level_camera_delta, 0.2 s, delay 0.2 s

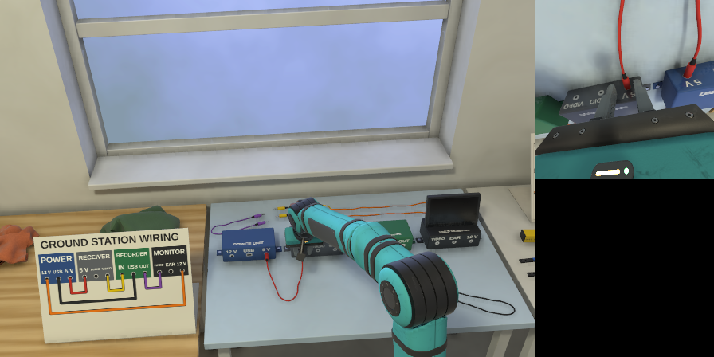R 69 1201 1244, -2 94 34, -100 0 -6, 31. Camera 1253, -2 59 81, 100 3 0

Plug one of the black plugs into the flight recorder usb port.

R590482486500474500500
